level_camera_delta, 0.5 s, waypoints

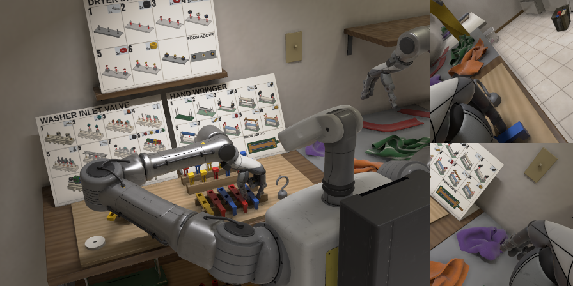R 485 576 1475, 0 100 0, -46 0 89, 104, tips 9 -10 133, 25 112 135, 7 113 135, -11 113 131. L 56 777 1266, 0 100 0, -94 0 -33, 8, tips 16 -33 134, 17 -68 135, 7 -47 80, -11 -44 71. Base. Camera 826, -3 42 91, 100 8 0

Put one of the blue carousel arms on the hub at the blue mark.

R500500500t500500500 L500500500500500500492t501493499i501509498m500500500r500500500 B500500500
